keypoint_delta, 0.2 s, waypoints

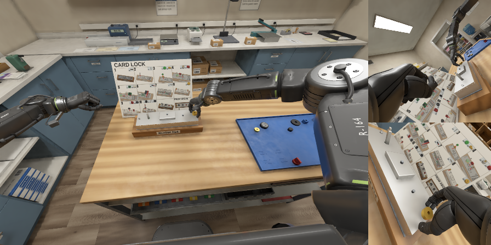R 55 459 475, 2 100 -2, -51 3 86, 36, tips 12 15 104, 20 64 106, 5 64 105, -8 34 56, -18 33 50. L -365 380 435, 59 73 34, -67 68 -30, 0, tips 29 -54 85, 17 -35 54, 4 -34 54, -8 -32 49, -19 -32 46. Base. Head -5 48. Camera 551, 0 75 67, 100 0 0

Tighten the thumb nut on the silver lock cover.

R501498501513501526482500483t500500500i500500500m500500500r500500500l500500500 L500500500t500499500i500500500m500500500r500500501l500501500 B500500500
